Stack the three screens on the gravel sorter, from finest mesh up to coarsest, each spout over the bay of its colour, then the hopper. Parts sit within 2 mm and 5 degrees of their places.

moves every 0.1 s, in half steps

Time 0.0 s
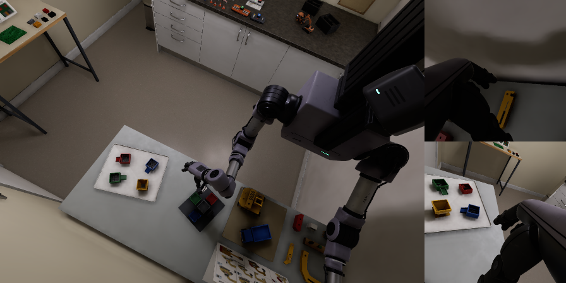C563 R509752320487599490437499578096t515488623i526605624m505606625r484606622l460602603e574735367 L669751178495599490404492473096t515512623i526395624m505394625r484394622l460398603e659702257

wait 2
Lr501511501l500502501
Lr504542494l505524507
Lr505563467l511553495
Lr503549448l512559467
Lr501520458l507536454
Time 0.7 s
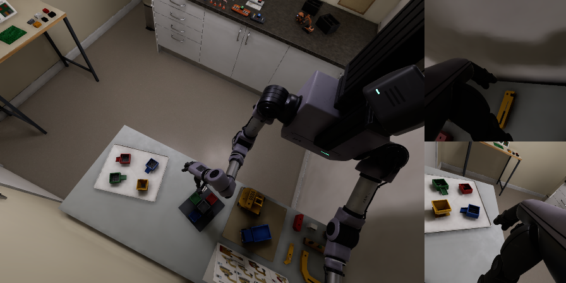C563 R509752320487599490437499578096t515488623i526605624m505606625r484606622l460602603e574735367 L669751178495599490404492473096t515512623i526395624m505394625r489458589l472453596e659702257

Lr500503480l501509467
Lr500501493l499498486
Lr500500495l500499494
B495500500
B484499500
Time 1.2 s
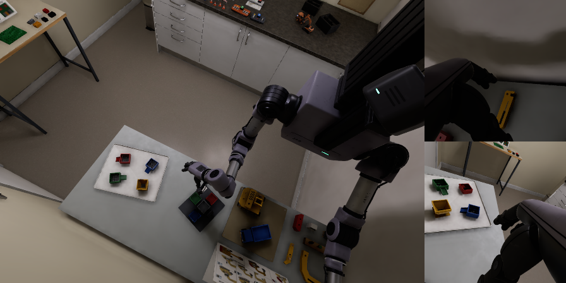C563 R509752320486599490437500578096t515488623i526605624m505606625r484606622l460602603e575735368 L669751178495599490404492473096t515512623i526395624m505394625r489460566l473462560e659702258

B469497500
B456495500
B446495500
B443495501
B445495501
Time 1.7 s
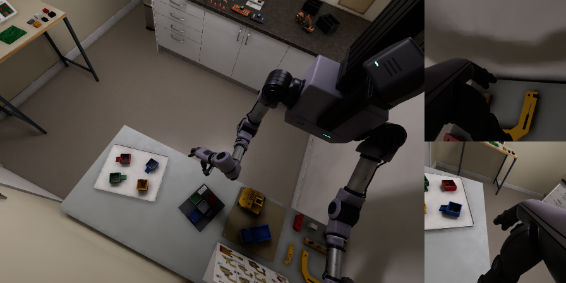C563 R516752340487599490437499578096t515488623i526605624m505606625r484606622l460602603e583735390 L676751198495599490404492473096t515512623i526395624m505394625r489460566l473462560e667702280

B453496500
B466497500
B480498500
B494498500
B500495498
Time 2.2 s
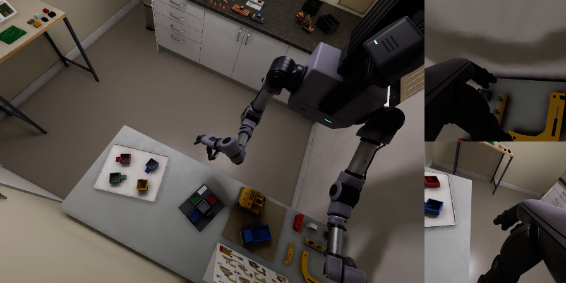C563 R522752359487599490437500578096t515488623i526605624m505606625r484606622l460602603e588735405 L683752217495599490404492473096t515512623i526395624m505394625r489460566l473462560e673702295

B501489495
B499482493
B497475490
B496469488
B495463485
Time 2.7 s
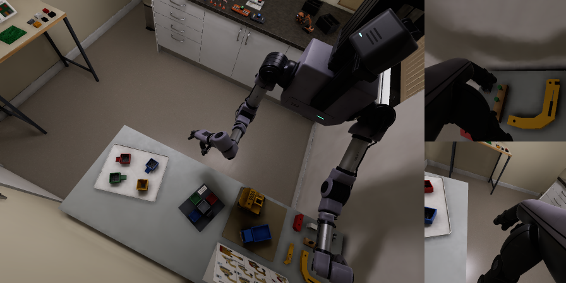C563 R512752367486599490440500580096t515488623i526605624m505606625r484606622l460602603e579735412 L668751221494599490403492476096t515512623i526395624m505394625r489460566l473462560e660702300

B494458483
B494453481
B494448479
B493443477
B492439476
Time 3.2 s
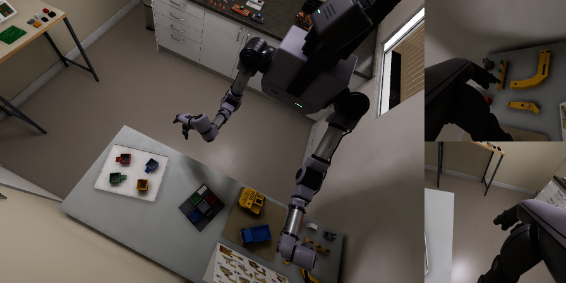C563 R488752391486599491446500584096t515488623i526605624m505606625r484606622l460602603e559735431 L633751234494599491402492483096t515512623i526395624m505394625r489460566l473462560e631702313

B491437475
B491433473
B491432472
B491430472
B491429471
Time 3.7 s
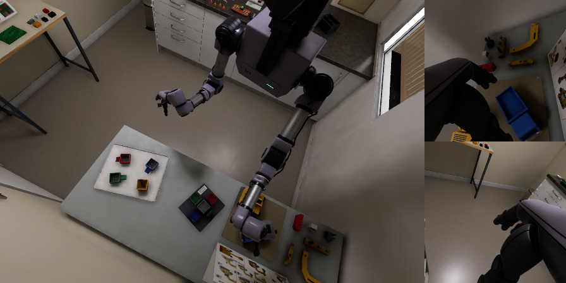C563 R459752428485599493454500589096t515488623i526605624m505606625r484606622l460602603e533735460 L587751256493599491401492493096t515512623i526395624m505394625r489460566l473462560e593702335

B491427470
B491428471
B490428471
B490429472
B491430472
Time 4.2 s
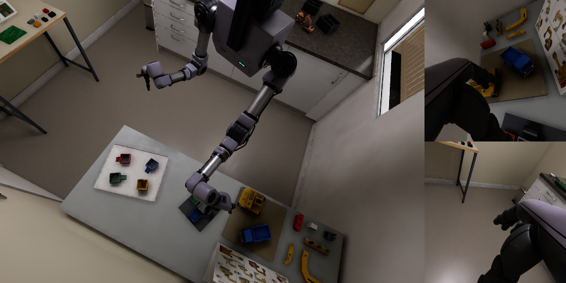C563 R433752466484599494464500593096t515488623i526605624m505606625r484606622l460602603e508735495 L543751283492599492400492503096t515512623i526395624m505394625r489460566l473462560e554702364

B492433473
B492435474
B492439475
B492443477
B493447479
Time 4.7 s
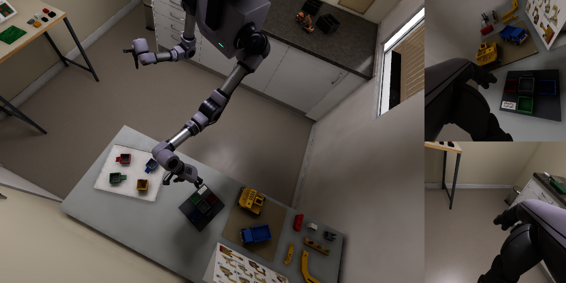C563 R410752510484599496474500596096t515488623i526605624m505606625r484606622l460602603e490735527 L500751316491599493401492514096t515512623i526395624m505394625r489460566l473462560e523702392

B494451480
B495456482
B496462485
B496468487
B497473489
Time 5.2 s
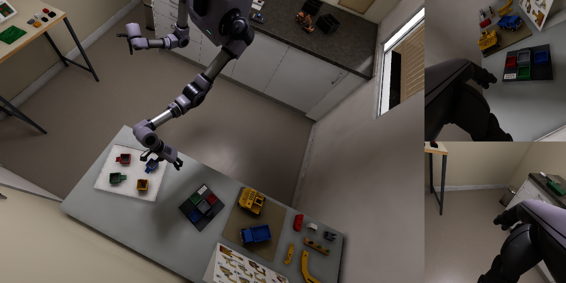C563 R400752536483599497479500598096t515488623i526605624m505606625r484606622l460602603e479735549 L478751336491599494402492519096t515512623i526395624m505394625r489460566l473462560e504702412

B498479492
B498485494
B499492497
hold
hold
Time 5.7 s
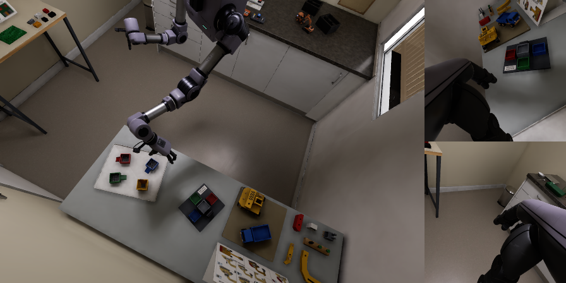C563 R396752546483599497482500598096t515488623i526605624m505606625r484606622l460602603e476735556 L469752345491599494403492522096t515512623i526395624m505394625r489460566l473462560e498702419

hold
hold
hold
hold
B499498498
B496491492
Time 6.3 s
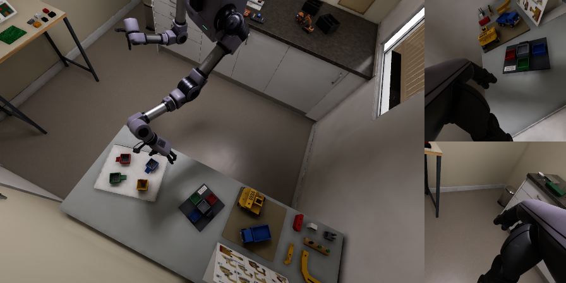C563 R396752546483599497482500598096t515488623i526605624m505606625r484606622l460602603e476735556 L469751345491599494403492522096t515512623i526395624m505394625r489460566l473462560e498702419

B493485487
B494486488
hold
hold
hold
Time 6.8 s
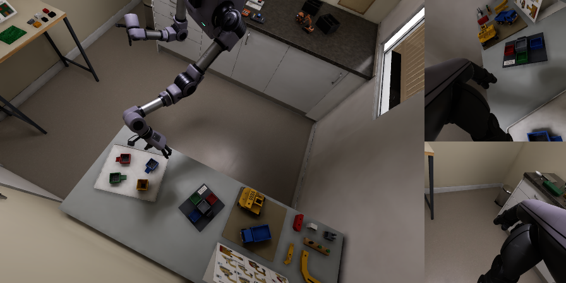C563 R396752555483599498485500599096t515488623i526605624m505606625r484606622l460602603e476735562 L463751352490599494403492525096t515512623i526395624m505394625r489460566l473462560e494702425

hold
hold
hold
L498502507490502501500t500497501i500503501m500503500
L495504515480506503500t500494501i499506501m500507500
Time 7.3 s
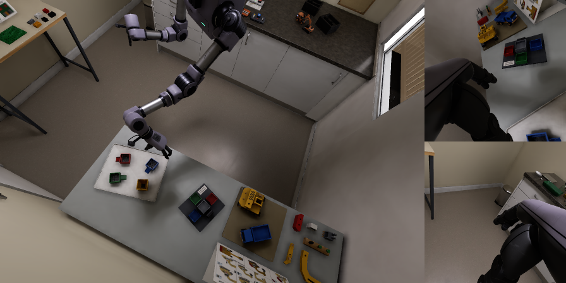C563 R396752555483599498485500599096t515488623i526605624m505606625r484606622l460602603e476735562 L463751352490599493403492525096t515512623i526395624m505394625r489460566l473462560e495703426

L493510524472510506500t500491501i499509501m500509500
L492508526467510507500i500505500m500505500
L493508528465510508500t500495500i500504500m500505500
L492510526463510509500t500499500i500499500m500501500
L492512526463510511500t500487501i500506501m500507500r500500499l500500499
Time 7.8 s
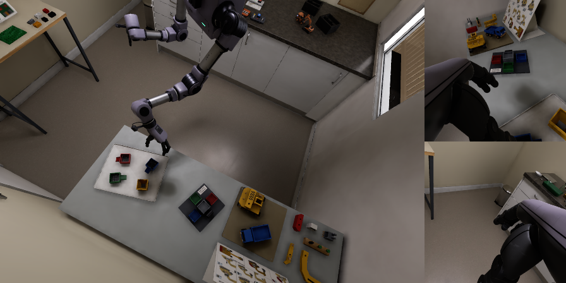C563 R396752555483599498485499599096t515488623i526605624m505606625r484606622l460602603e476735562 L461753358481591464407495536083t515502624i525404626m505404625r489460566l473462560e503718442

L492510526463512511500t500498500i500501500m500501500r500500501
L492510524464512513500t500497500m500502500r500500501
L492512524464510513500t500505499i500500499m500499500
L492512524466510512500t500503500l500500501
L493512524467510514500
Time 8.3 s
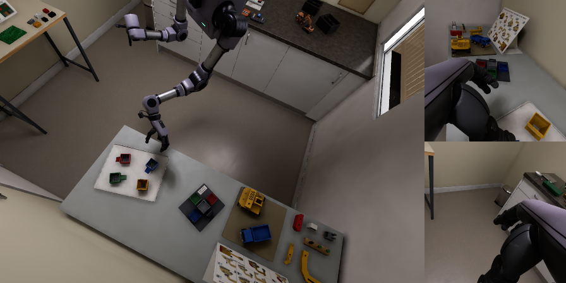C563 R396752555483599498485499599096t515488623i526605624m505606625r484606622l460602603e476735562 L458755363467572439411499546077t515499624i525407625m505407625r489460567l473462559e512727457

L495510521471510514500
L495508517476508511500
L496504508487504507500
hold
hold
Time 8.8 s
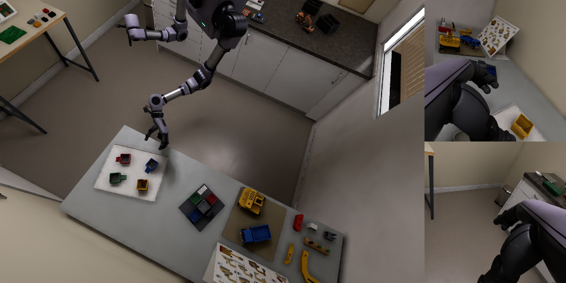C563 R396752555483599498485499599096t515488623i526605624m505606625r484606622l460602603e476735562 L456756367458558430414500551078t515500625i525407625m505406625r489460567l473462560e517730463

hold
R500504500 L500504500
R500512500e500512500 L500512500e502512499
R500524500e500526500 L500524500e502528499
R500536500e500538500 L502538499e502538499
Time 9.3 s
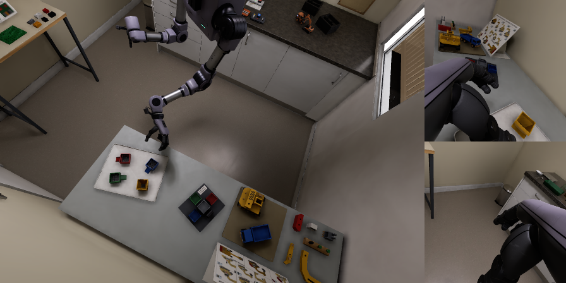C563 R396755555483599498485500599096t515488623i526605624m505606625r484606622l460602603e476737562 L456759367458558431414499551078t515500625i525407625m505406625r489460567l473462560e517733463

R500546500e503540501 L500546500e502540499
R500550500e504540501 L500550500e502542499
R500548500e503542501 L500548500e502542499
R500542500e500540500 L500542500e502542499
R500542500e500542500 L500540500e500542500
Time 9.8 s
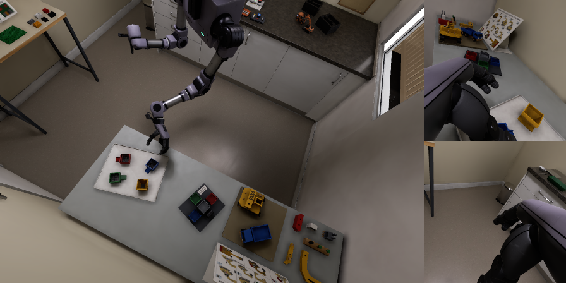C563 R396767555483599498485500599096t515488623i526605624m505606625r484606622l460602603e477748562 L457772366458558430414500551078t515500625i525407625m505406625r489460567l473462560e517744463

R500540500e500542500 L500540500e500542500
R500542500e500542500 L500542500e500542500
R500540500e500540500 L500540500e500540500
R500540500e500542500 L500540500e500542500
R500540500e500542500 L500540500e500542500
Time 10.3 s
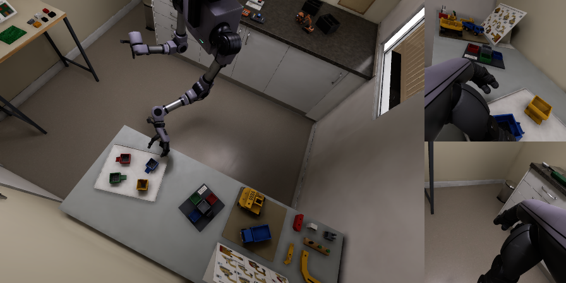C563 R396780555483599498485499599096t515488623i526605624m505606625r484606622l460602603e477760562 L457784366458558430414500551078t515500625i525407625m505406625r489460567l473462560e517755463

R500540500e500542500 L500540500e500542500
R500538500e500540500 L500540500e500542500
R500538500e500540500 L500538500e500542500
R500534500e497540499 L500532500e501542502
R500524500e496536499 L500524500e501536502
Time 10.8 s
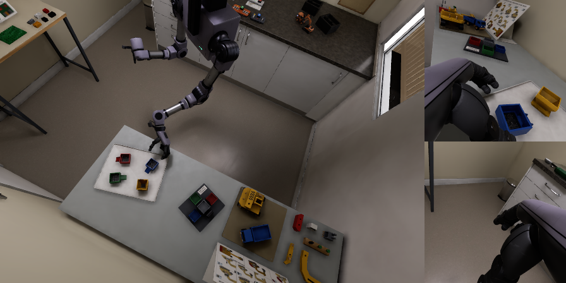C563 R396789555483599498485499599096t515488623i526605624m505606625r484606622l460602603e477771562 L457793366458558430414499551078t515500625i525407625m505406625r489460567l473462560e517766463

R500508500
hold
hold
hold
hold
L493510486i500502500m500502500
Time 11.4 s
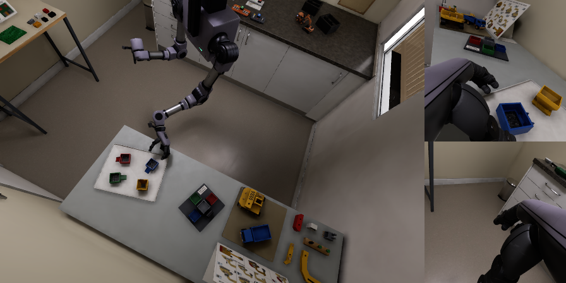C563 R396790555483599498485499599096t515488623i526605624m505606625r484606622l460602603e476773562 L457795366458558430414499551078t515500625i525407625m505406625r489460567l473462560e517768463

L486520471t500496500i500504500m500504500
L482526460m500504500
L482528460499502498500
L482528466t500493500i500505500m500504499r500500499l500500499
L484524474500500500500t500500499i500500501m500501500
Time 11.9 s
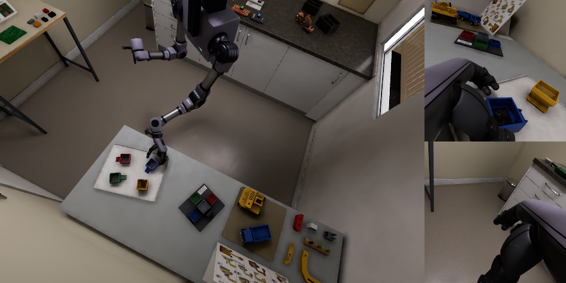C563 R396790555483599498485499599096t515488623i526605624m505606625r484606622l460602603e476773562 L452801357458558430415501552068t515495625i524412625m505411625r489460566l473462560e512765454

L489520481t500501500i500499500m500499500
L493516487
L497508492m500499500l500500501
hold
hold
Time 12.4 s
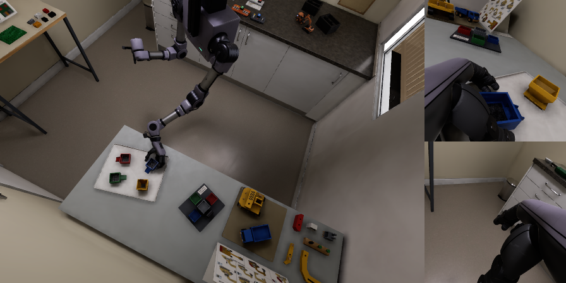C563 R396790555483599498485500599096t515488623i526605624m505606625r484606622l460602603e476773562 L450805354458558430414500552070t515496625i524411625m505411625r489460566l473462560e509763450

hold
L500502500t500498500i500504500m500504500
L500504500t500496500i499505500m500505500
Li499505500m500505500
Lt500496500i500505500m500505500
Lt500496500i500505500m500505500
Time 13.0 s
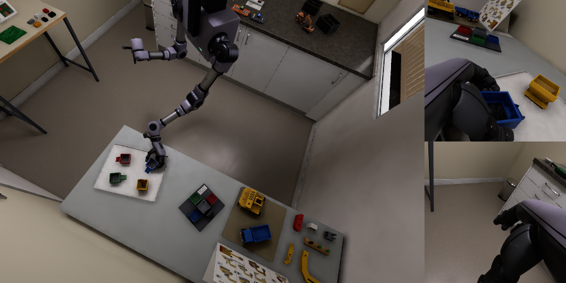C563 R396790555483599498485499599096t515488623i526605624m505606625r484606622l460602603e476773562 L450805354458558430414500552061t515493625i524417625m505416625r489460566l473462560e509763450

Li500505500m500505500
Lt500496500i500505500m500505500
Lt500501500i500501500m500505500
Lt500494500i500503500m500503500l500500499
Lt501475496i499511498m500510497r500500498l500500498
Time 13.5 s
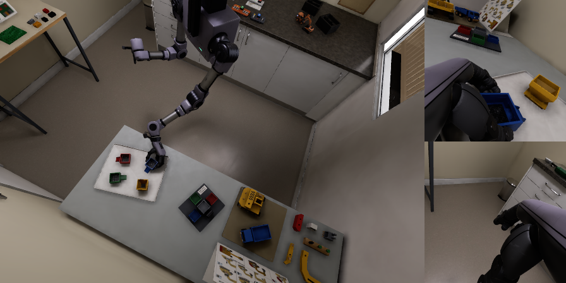C563 R396790555483599498485499599096t515488623i526605624m505606625r484606622l460602603e476773562 L450805354458558430414500552054t515491625i523422625m505422625r489460566l473462560e509763450

L502498499t503458489i498519496m500517494r500500497l500500497
L511482496500502500500t504455486i498522495m500520493r500500497
L528468488t505454485i498525494m500523492r500500497l500500498
L551468476500504500500m500524492r500500497l500500498
L571474467500506500500r500500497l500500498
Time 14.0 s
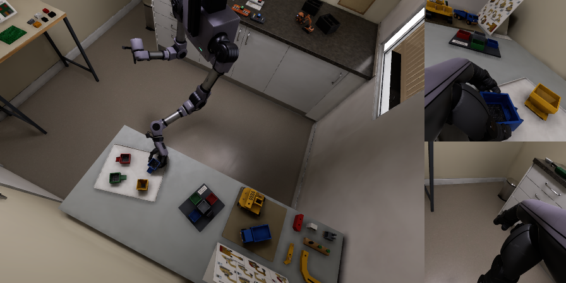C563 R396790555483599498485500599096t515488623i526605624m505606625r484606622l460602603e476773562 L454801352457558431415500553049t514487624i523423625m505422625r489460562l473462556e515766450

L587480459500506500500r500499497l500500498
L593486457498506501500
L596488454498506501500r500499498l500499498
L599488455499506498500
L597488455499506498500
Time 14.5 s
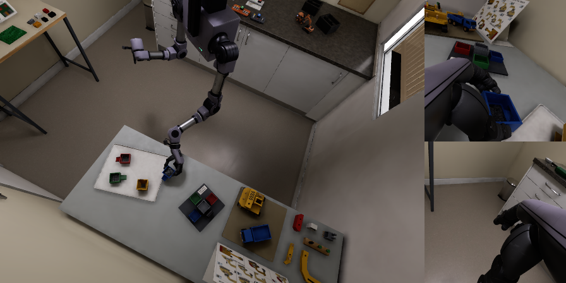C563 R396790555483599498485500599096t515488623i526605624m505606625r484606622l460602603e476773562 L478796341453558434419500558049t514487625i523423625m505423625r488459558l473462553e539769444

L597490455500506500500t506454485r500499499l500499498
L599490455500508500500
L597488455500508500500
L595488456500506500500
L598490453500506500500
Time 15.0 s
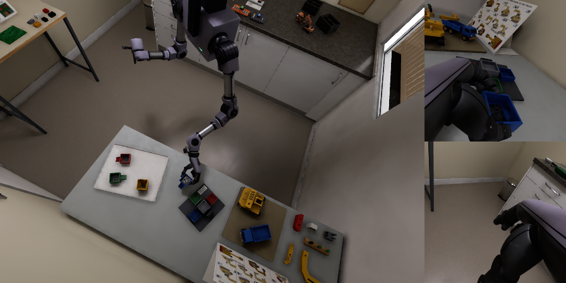C563 R396790555483599498485500599096t515488623i526605624m505606625r484606622l460602603e476773562 L504793329448558437423500564049t514487625i523423625m505423625r488458556l472460551e566762433

L598490453499506498500
L597488455499506498500
L597488455500506500500
L593490457500506500500t507454484r500499499l500499500
L580492463500506500500
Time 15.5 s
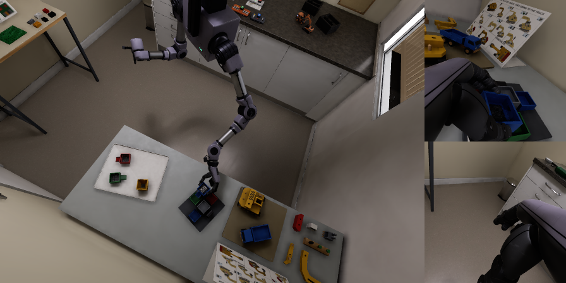C563 R396790555483599498485500599096t515488623i526605624m505606625r484606622l460602603e476773562 L530790316445558440427501568049t514487625i523423625m505423625r488458556l472460551e588744423

L564492471500506500500
L536496483
hold
hold
hold
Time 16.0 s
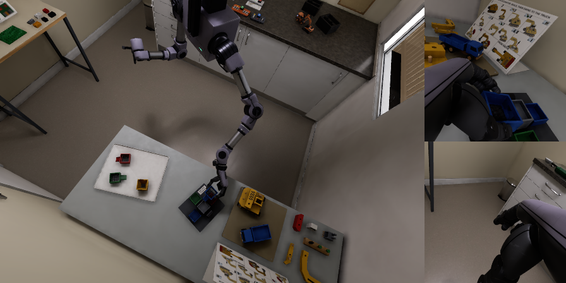C563 R396790555483599498485500599096t515488623i526605624m505606625r484606622l460602603e476773562 L541789311443558442429501571049t516487625i523423625m505423625r488457556l472460551e593737420

L489500474501500496500
L475500447500500494500
L465500436497500492500
L469504441497500492500
L474508450499502492500
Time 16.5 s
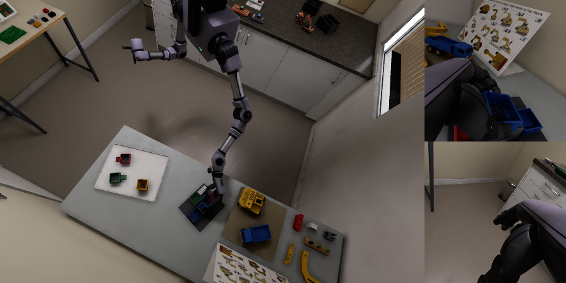C563 R396790555483599498485499599096t515488623i526605624m505606625r484606622l460602603e476773562 L535790299445560442430505571049t516487625i523423625m505423625r488457556l472460551e577746416

L477510457499500492500
L483510470
L488512485499500498500
L495512493
L497510497
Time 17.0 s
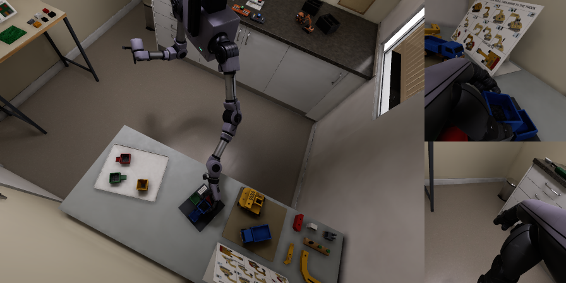C563 R396790555483599498485499599096t515488623i526605624m505606625r484606622l460602603e476773562 L531793292447562442430507571049t516487625i523423625m505423625r488457556l472460551e563748413

L494506500
L494504500
L498504501500498506500
L500504500500498513500
L500508500
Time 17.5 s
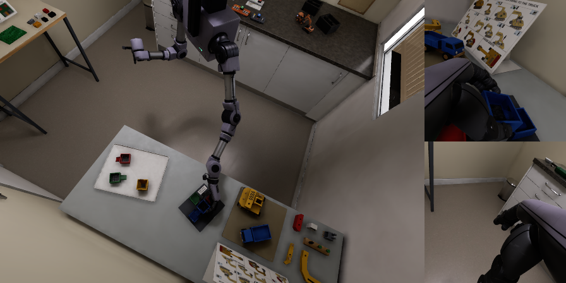C563 R396790555483599498485499599096t515488623i526605624m505606625r484606622l460602603e476773562 L530794292446560442430505571049t516487624i523422625m505423625r488457556l472460551e562748413

L500510500
L500510500
L501512502
L501512502
L501512502500500500500
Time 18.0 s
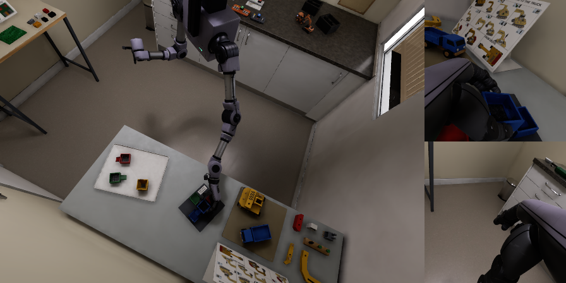C563 R396790555483599498485500599096t515488623i526605624m505606625r484606622l460602603e476773562 L531796293444559441430504571049t516487624i523423625m505423625r488457556l472460551e562749413

L501512502
L503512503t503454485m500522493
L501508502
L500504500
hold
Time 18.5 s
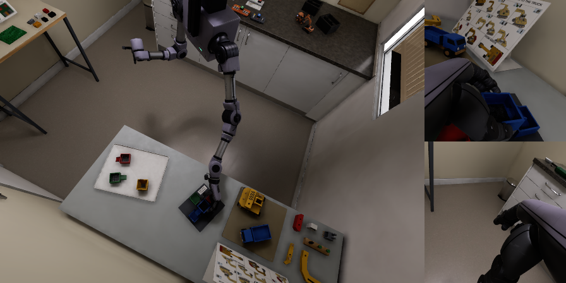C563 R396790555483599498485500599096t515488623i526605624m505606625r484606622l460602603e476773562 L531796293444558441430503571049t516487624i523423625m505423625r488457556l472460551e563749413

hold
L501504502t502464491i499519496m500517494
Lt500487499i500506500m500506499
Lt500501500i500499500m500500501
L501502502m500499500
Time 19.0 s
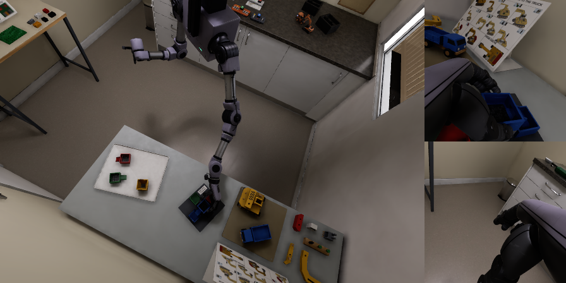C563 R396790554483599498485500599096t515488623i526605624m505606625r484606622l460602603e476773562 L531796293444558441430503571051t516489625i523422625m505423626r488457556l472460551e563749413

hold
Lt500500499i500499500m500499499
Lt500502500i500498500m500498500
Lt500506500i501494500m500494500r500501503l500501502
Lt499506500i501491500m500492500r500503506l500501504
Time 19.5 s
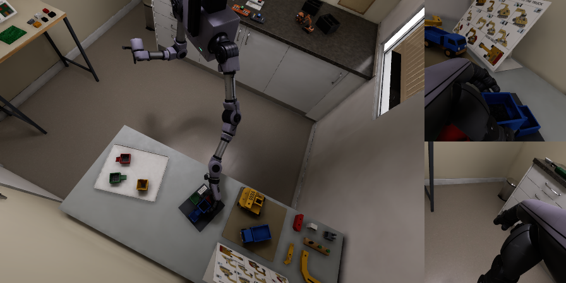C563 R396790555483599498485499599096t515488623i526605624m505606625r484606622l460602603e476773562 L531796293444559441429504571062t516494624i524416625m505417626r488458557l472460552e563749413

Lt499506500i501490500m500490499r500503507l500501504
L503490503t499506500i501490500m500490499r500501506l500501505
L512468511t500504500i501494500m500494500r500500504
L519450517i500498500m500498500r500500503l500501503
L519442519i500501500l500501502
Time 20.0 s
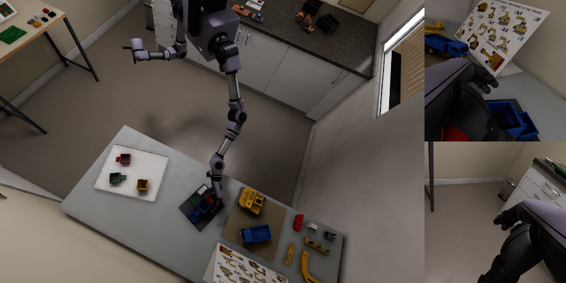C563 R396790555483599498485500599096t515488623i526605624m505606625r484606622l460602603e476773562 L534789296444559441429504571079t515500624i525406625m505406625r489460566l473462558e572747415

L511452513
L504476505t500499500
hold
hold
L500500500
B501499501
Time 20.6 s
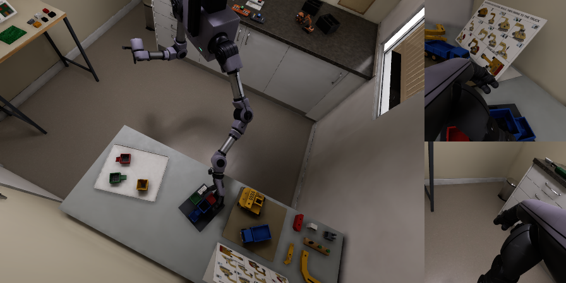C563 R396790555483599498485500599096t515488623i526605624m505606625r484606622l460602603e476773562 L535784297444559441429504571078t515500624i525406625m505407625r489460566l473462559e579743415

B505495502
B512489505
B519482508
B525476511
B530471514
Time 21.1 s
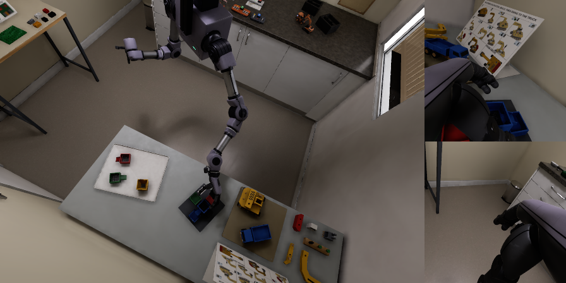C563 R383790553483599497482499598096t515488623i526605624m505606625r484606622l460602603e465773563 L529784299446559440428504569078t515500624i525406625m505407625r489460566l473462559e572742417

B536466516
B540463518
B544459520
B547456521
B549454521
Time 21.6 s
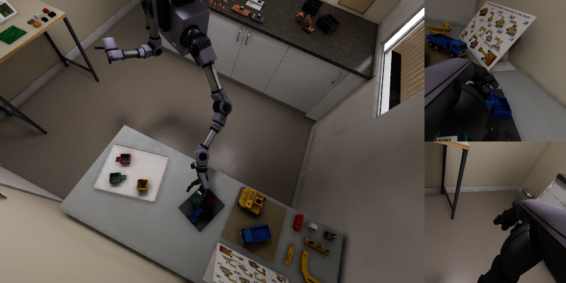C563 R353790548483599496476499597096t515488623i526605624m505606625r484606622l460602603e432773562 L516784304450559437423503564078t515500624i525406625m505407625r489460566l473462559e549742425

B551452523
B552452523
B551452523
B549454521
B547456521
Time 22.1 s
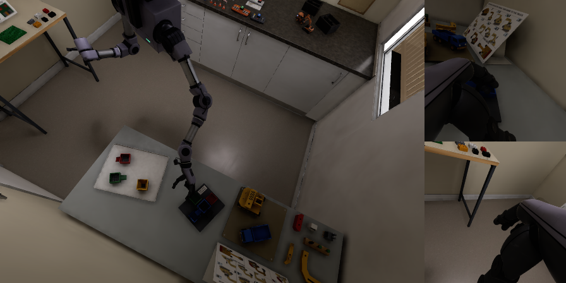C563 R314790538484599495468499595096t515488623i526605624m505606625r484606622l460602603e392773559 L496784309455559433418503557078t515500624i525406625m505407625r489460566l473462559e519742432

B544459520
B539463518
B536466516
B532470514
B526476511
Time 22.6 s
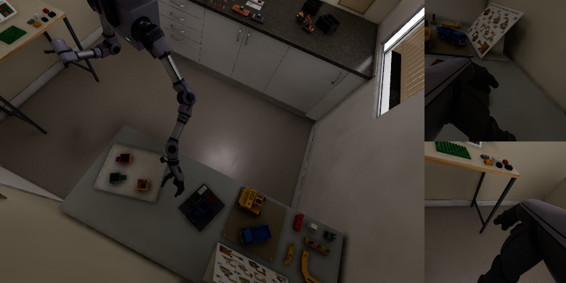C563 R282790527484599494461499592096t515488623i526605624m505606625r484606622l460602603e361773554 L480784311460559430414503551078t515500624i525406625m505407625r489460566l473462559e496743436

B519482508
B512488506
B505495503
hold
hold
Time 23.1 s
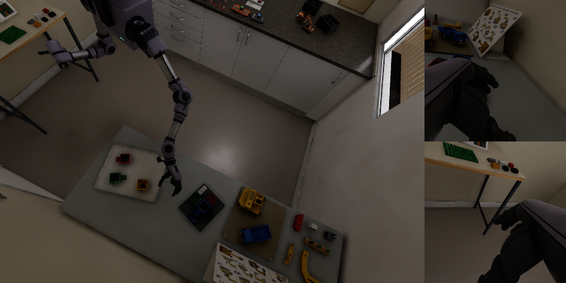C563 R276790524484599494460499592096t515488623i526605624m505606625r484606622l460602603e352773553 L478784312461559429413504550078t515500624i525406625m505407625r489460566l473462559e490743437

hold
hold
hold
hold
L479504518500494500500
L454506539500490500500
